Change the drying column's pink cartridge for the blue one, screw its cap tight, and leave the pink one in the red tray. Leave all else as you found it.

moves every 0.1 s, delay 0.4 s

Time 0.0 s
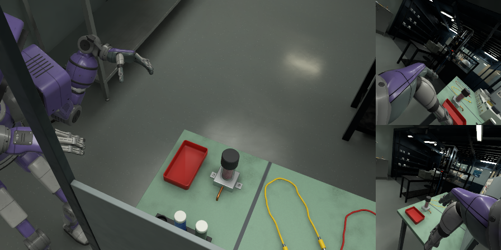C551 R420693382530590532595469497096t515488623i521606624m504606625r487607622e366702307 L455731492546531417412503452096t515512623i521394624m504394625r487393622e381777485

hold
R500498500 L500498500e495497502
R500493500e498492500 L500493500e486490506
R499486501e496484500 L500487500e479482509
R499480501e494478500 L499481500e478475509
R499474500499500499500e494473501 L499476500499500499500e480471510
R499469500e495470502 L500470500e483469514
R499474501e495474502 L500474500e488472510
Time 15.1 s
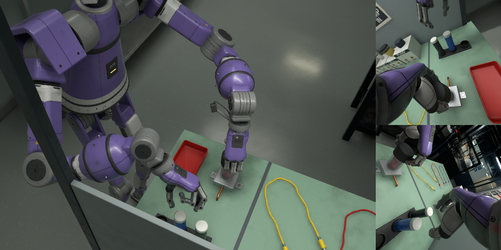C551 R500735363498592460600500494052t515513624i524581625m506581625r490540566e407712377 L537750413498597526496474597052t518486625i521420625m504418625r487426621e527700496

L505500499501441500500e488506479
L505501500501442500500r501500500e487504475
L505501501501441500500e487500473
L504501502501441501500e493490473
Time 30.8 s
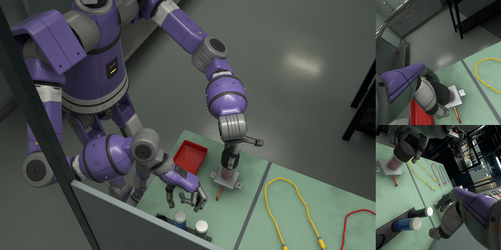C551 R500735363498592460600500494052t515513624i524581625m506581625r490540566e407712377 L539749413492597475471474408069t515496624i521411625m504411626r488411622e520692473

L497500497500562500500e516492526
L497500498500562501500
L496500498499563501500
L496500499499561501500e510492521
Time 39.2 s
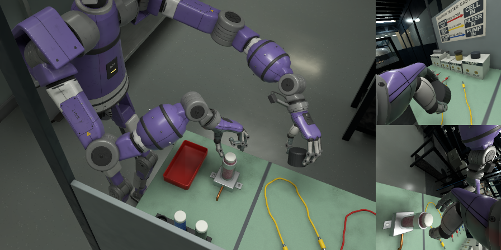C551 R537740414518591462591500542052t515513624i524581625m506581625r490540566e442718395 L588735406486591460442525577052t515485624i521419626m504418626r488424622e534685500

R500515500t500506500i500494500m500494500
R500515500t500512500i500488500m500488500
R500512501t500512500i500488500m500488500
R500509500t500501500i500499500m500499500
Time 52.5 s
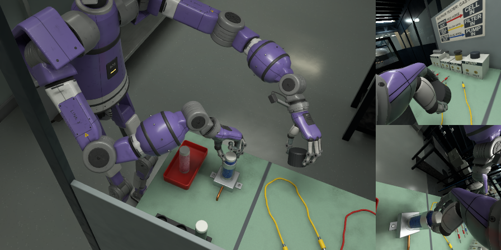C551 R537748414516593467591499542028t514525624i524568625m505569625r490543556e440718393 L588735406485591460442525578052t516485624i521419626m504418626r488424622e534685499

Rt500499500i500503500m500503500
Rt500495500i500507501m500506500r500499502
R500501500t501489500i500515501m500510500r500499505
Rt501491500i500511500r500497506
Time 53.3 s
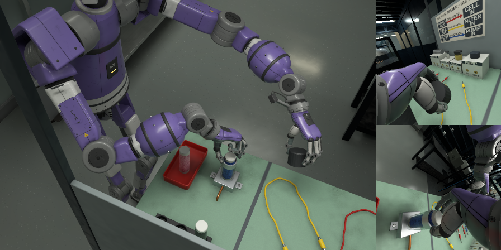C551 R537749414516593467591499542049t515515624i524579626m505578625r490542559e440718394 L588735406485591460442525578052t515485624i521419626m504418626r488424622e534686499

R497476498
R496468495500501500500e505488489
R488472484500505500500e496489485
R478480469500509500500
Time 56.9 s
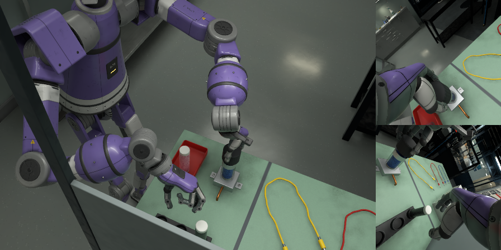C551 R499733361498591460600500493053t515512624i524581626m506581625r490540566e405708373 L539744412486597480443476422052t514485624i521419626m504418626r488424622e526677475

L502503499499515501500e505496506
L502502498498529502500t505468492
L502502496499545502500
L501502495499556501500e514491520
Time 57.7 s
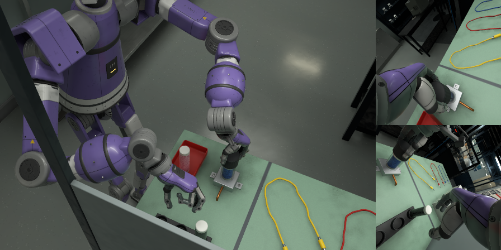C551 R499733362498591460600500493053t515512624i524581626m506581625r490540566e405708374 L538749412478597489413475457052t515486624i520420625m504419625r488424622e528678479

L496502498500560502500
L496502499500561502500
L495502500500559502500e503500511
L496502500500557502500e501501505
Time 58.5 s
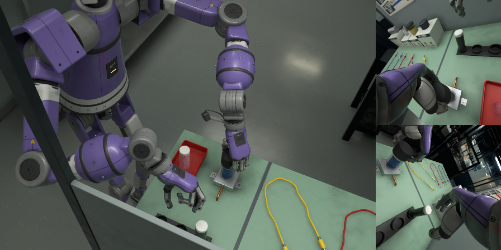C551 R499733362498591460600500493053t515512624i524581626m506581625r490540566e405708373 L537749413493597524469475592052t516487624i520420625m504419625r488424622e536673494

L498501504502558500500
L499501504502560500500e488505471
L500502504501561500500e486501468
L501501504501560499500e484499467
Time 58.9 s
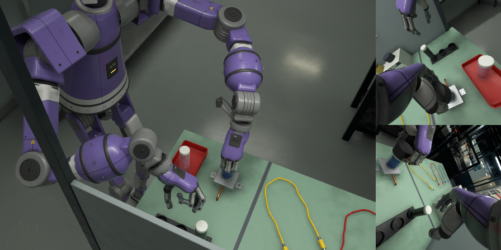C551 R499733361498591460600500493053t515512624i524581626m506581625r490540566e405708373 L537749413512597522541475588052t517487624i521420625m504419626r488424622e535677494

L502501504501562499500e481498466
L503501503502561498500e481497468
L504501502501560498500
L505501501501560498500t501469493i500518496m501509498
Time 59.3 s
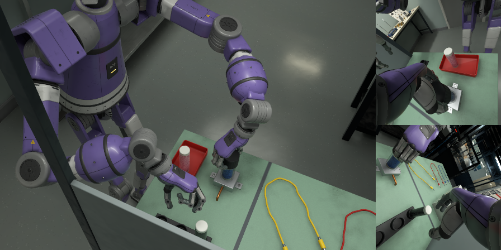C551 R499733361498591460600500493053t515512624i524581626m506581625r490540566e405708373 L537749414524597505593475527052t516487624i521420625m504419626r488424622e531680484

L504501501501552498500t500486498i500508499m500504499
L504501500500540498500t500501500i499500500m500500501
L503501500500524498500i499499500m500499500r500499500e500494497
Lt500501500i500499500m500498500r500498500
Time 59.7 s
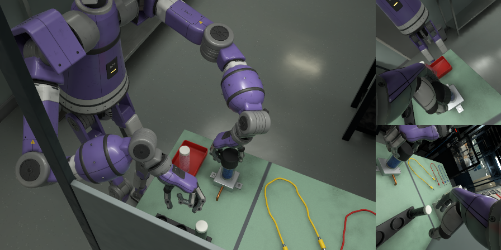C551 R499733361498591460600500493053t515512624i524581626m506581625r490540566e405708374 L538749414520597485581475447052t515487624i521420625m504419626r488424622e524679472

L501501500500502499500t500501500i501498500m500498500r500497500
Lt500503500i500496500m500496500r500495500
Lt500509500i500491500m500492500r500488500
Lt500507500i500494500m500494499
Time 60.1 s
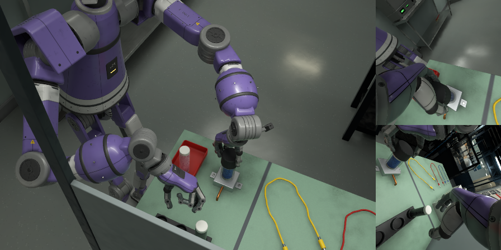C551 R499733362498591460600500493053t515512624i524581626m506581625r490540566e405708373 L539749414512597477546474415056t515489624i520418625m504417626r488424622e521677468

Lt500503500i500498500m500498499
L500499500500493500500
L499499500500480500500
L498499500500464500500
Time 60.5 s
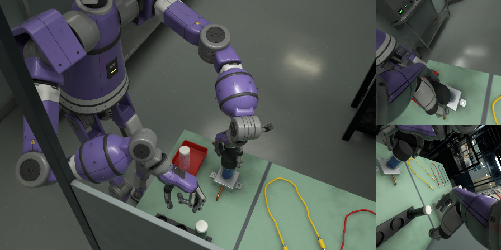C551 R499733361498591460600500493053t515512624i524581626m506581625r490540566e405708373 L539750414512597477545474415068t515495624i521412625m504411626r488415622e521677468

L497500499500450500500
L496500499500441500500e512504518
L496501499500438500500e517502525
L497500498500438500500e518501530
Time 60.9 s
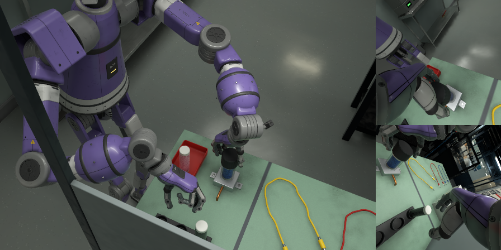C551 R499733361498591460600500493053t515512624i524581626m506581625r490540566e405708373 L539749414516597480560474424070t515496624i521411625m504411625r488411622e521677468

L497500497500438500500
L498499496499438500500
L499500497499438500500e515496532
L500500497499439501500
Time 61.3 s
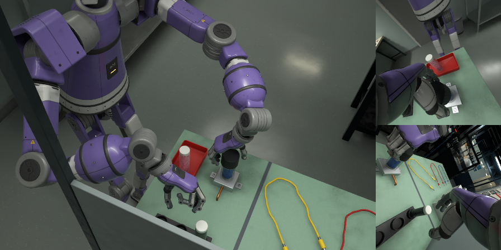C551 R499733361498591460600500493053t515512624i524581626m506581625r490540566e405708373 L538749414527596499596473494070t515496624i521411625m504411625r488411622e526679475

L500500496499442501500
L500501497499446500500e508488515
L501500497499447500500
L502500497500446500500e502501507
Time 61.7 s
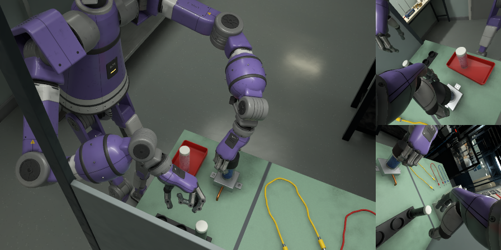C551 R499733361498591460600500493053t515512624i524581626m506581625r490540566e405708373 L537749414518596520565473571070t515496624i521411625m504411625r488411622e532679487

L503500498500445500500e499514504
L503501498500442500500
L504500499499440500500
L503500499500439499500
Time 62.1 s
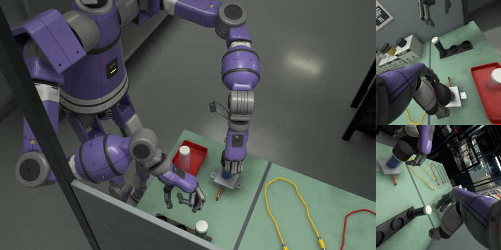C551 R499733361498591460600500493053t515512624i524581626m506581625r490540566e405708374 L537749413499597526496474596070t515496624i521411625m504411625r488411622e535674494

L504500501501437499500e491505480
L503501501501437500500e489505476
L504501503500437500500
L502501504501439500500t500498500i500502500m500501500r500501500e487506475
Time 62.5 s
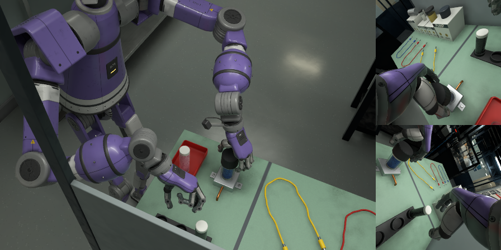C551 R499733361498591460600500493053t515512624i524581626m506581625r490540566e405708373 L537749412480597516426474562070t515496624i521411625m504411625r488411622e535679494

L501500504501445500500t500492500i500507500m500507500r500506500e487503476
L500500503501455500500t500487500i500512500m500512500r500512500e488503480
L499501502501472500500t500488500i500512500m500512500r500512500
L499501501501488500500t500496500i500501500m501500500r500505500
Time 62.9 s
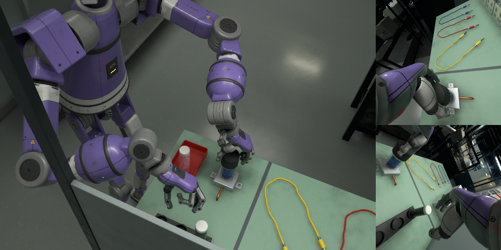C551 R499733361498591460600500493053t515512624i524581626m506581625r490540566e405708373 L539749412474596494405474481070t515496624i521411625m504411625r488411622e531682485

Lt501484498i500506499m501502499
Lt502471495i500512498m500506499
Lt503468493i500516497m500509498
L500500500500510500500t503467492i499520497m500513498
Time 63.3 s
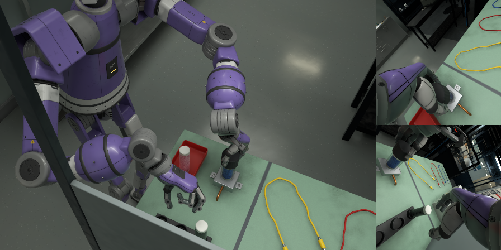C551 R499733361498591460600500493053t515512624i524581626m506581625r490540566e405708374 L539749412481597482429474434054t515489624i521421625m504418625r488423622e526683478

L500501500500524500500r500503500
L500501499500540500500t501468492
L499501498500553501500e515491522
L498501498500560501500
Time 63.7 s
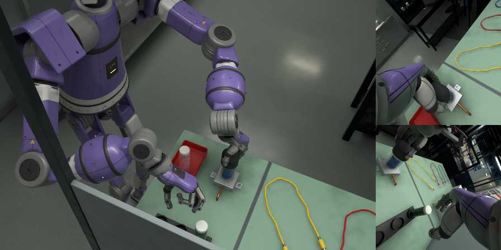C551 R499733361498591460600500493053t515512624i524581626m506581625r490540566e405708374 L539749412481597483429474434052t516485624i521420625m504417625r488422622e526683477

L498501498500562501500
L497501499499562501500e511492525
L497501500499563501500
L497501501500563501500t499467492
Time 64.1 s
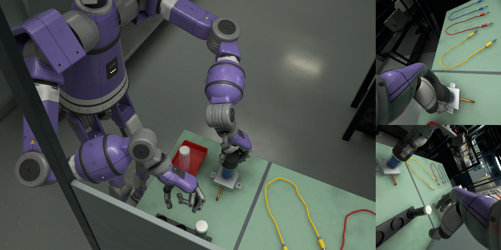C551 R499733361498591460600500493053t515512624i524581626m506581625r490540566e405708373 L538749412475597497404475488051t517486624i520421625m504418625r488424622e530681483

L497501501500560501500e505496512
L498501502500558501500e503493506
L498501503500556501500
L499501503500555501500t498467492r500505499
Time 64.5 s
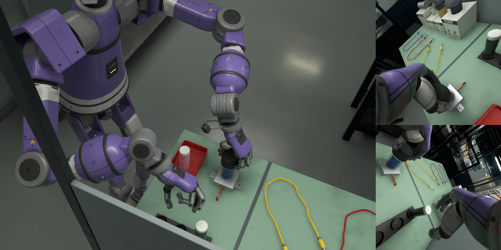C551 R499733361498591460600499493053t515512624i524581626m506581625r490540566e405708373 L537749412482597518430475567051t518486624i520421625m504418625r487424622e534678492

L500501503501554501500
L500501503501554500500
L501501503501557500500t497467491i500520496
L501501504501561500500e489503472
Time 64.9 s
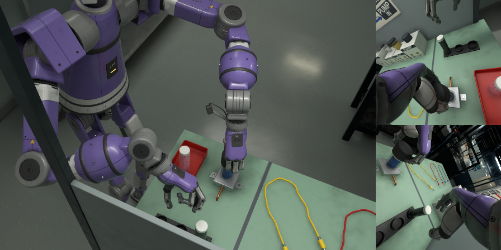C551 R499733361498591460600500493053t515512624i524581626m506581625r490540566e405708373 L536749413501597525502475597051t517486624i520421625m504418625r487424622e535676495

L502501503501563500500e486500467
L503500503501564500500
L503500502501562500500
L504500502501563499500
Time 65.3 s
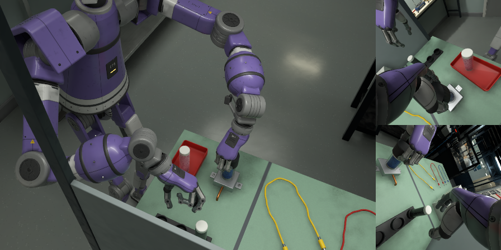C551 R499733362498591460600500493053t515512624i524581626m506581625r490540566e405708374 L536750414519597517570474567051t517486624i521421625m504418625r487425622e533680491

R500500500 L504500501500563499500e483493471
L504500500500562499500t498475495i500515498m501509499r501503499e486492477
L503500499500552499500t499491499i500505500m500503500r500501500e491494485
L502500499500540498500t501500500i500499500m500499500r500499500
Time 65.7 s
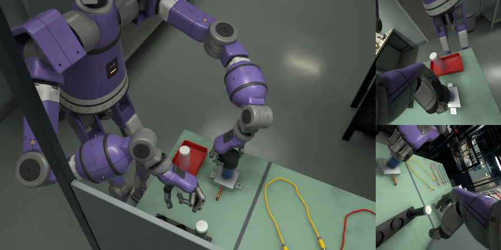C551 R499733361498591460600500493053t515512624i524581626m506581625r490540566e405708373 L538750415525597496596475488051t516486624i521421625m504418625r487425622e527681478

L501500499500523499500t501501500i500499500m500499500r500499500
L500500499t500501500i500498500m500498500r500498500
Lt499501500i500498500m500497500r500497500
L500500500500500499500t499506500i500494500m500494500r500492500
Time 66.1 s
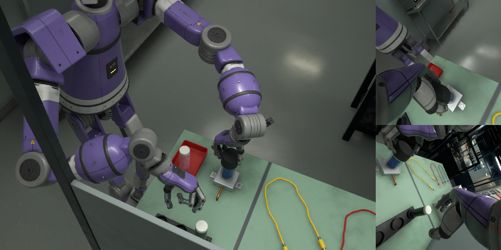C551 R499733361498591460600500493053t515512624i524581626m506581625r490540566e405708373 L539750415514597479559475423053t516487624i521421625m504418625r487425622e522678469

L500500500t498509500i500492500m500493500r500488500
Lt499506500i500494500m500496500
L500500500500498500500t499502500i500498500m501500500
L499500499500489500500m500501500
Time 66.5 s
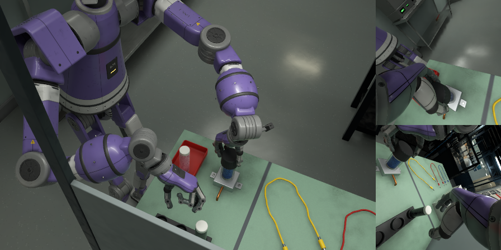C551 R499733361498591460600500493053t515512624i524581626m506581625r490540566e405708373 L539750414512597477547474416058t517489624i521418625m504415625r487422622e521678468

L499500499500478500500m500501500
L498500499500463500500
L497500499500450500500e508503511
L496500499500443500500
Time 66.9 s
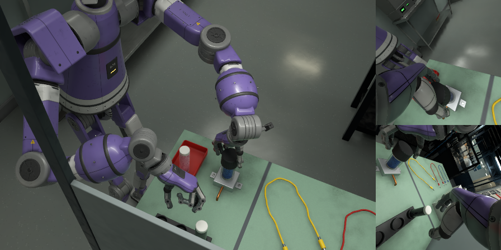C551 R499733361498591460600500493053t515512624i524581626m506581625r490540566e405708373 L539750414513597478549474417070t515496624i521411625m504410625r487411622e521678469

L497500499500443500500
L497500498500441500500e517502529
L498500497499441500500
L498500497499441500500
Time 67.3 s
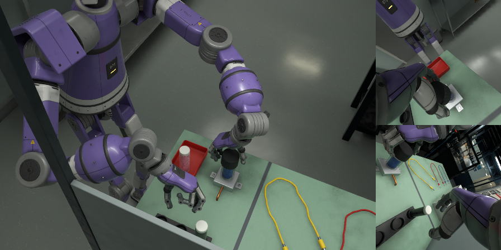C551 R499733361498591460600500493053t515512624i524581626m506581625r490540566e405708373 L538750414524597489586474457070t515496624i521411625m504411625r487411622e523679470

L498500497499443501500e514498530
L499500496499441501500
L501499496499442500500
L501501497500445500500e508490516
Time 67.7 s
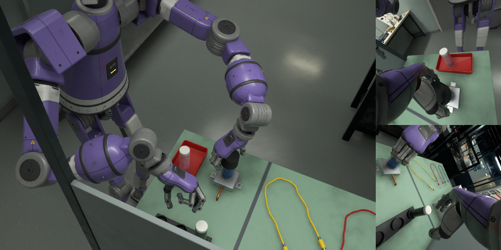C551 R499733361498591460600500493053t515512624i524581626m506581625r490540566e405708373 L537750414525596510590473535070t515496624i521411625m504411625r487411622e529680481

L502500497499445500500
L502500497499446500500e502498507
L502500498499444500500
L502500498500442501500
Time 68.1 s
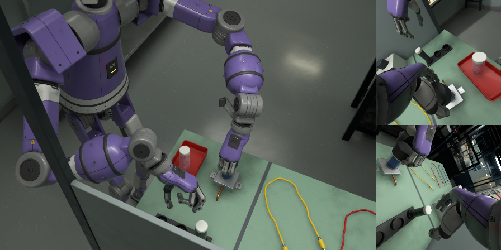C551 R499733361498591460600500493053t515512624i524581626m506581625r490540566e405708373 L537750413510596525534473590070t515496624i521411625m504411625r487411622e534679492

L503501498500441500500
L504500499500441500500
L504500500500442500500
L504500501500442500500e491505479
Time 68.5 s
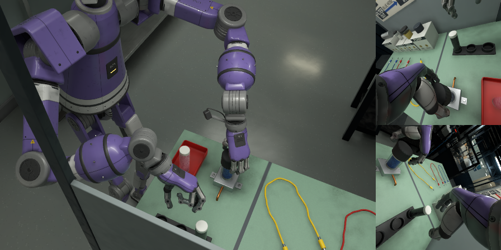C551 R499733361498591460600500493053t515512624i524581626m506581625r490540566e405708373 L537749412490597524460474588070t515496624i521411625m504411625r487411622e535677495

L503501502501443500500e490505477
L503500503501441500500
L501501504501442500500t500499500i500501500m500501500r500501500e487505476
L500499503501451499500t500494500i500506500m500507500r500507500e488501479
